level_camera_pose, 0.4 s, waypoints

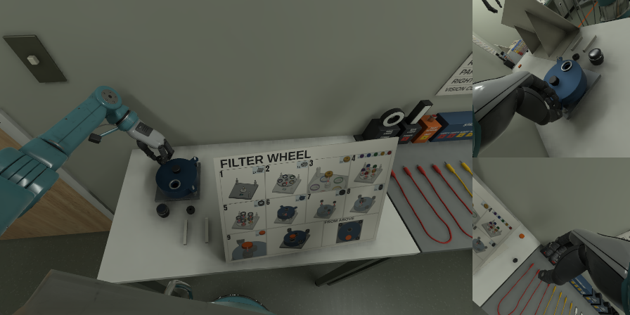R 507 277 259, 0 100 0, -21 0 98, 34, tips 15 22 125, 24 72 125, 6 71 125. L -250 553 427, 0 100 0, -98 0 19, 19, tips 15 -30 124, 24 -63 126, 6 -64 125. Base. Head 10 52. Camera 620, 0 79 61, 100 0 0
R627569315500600500479500598034t500500500i500500500m500500500 L437638357500600500402500519019t500500500i500500500m500500500 B500500500 E500500

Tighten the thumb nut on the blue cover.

L437638357499600499407499463025t500504500i500496500m500496500
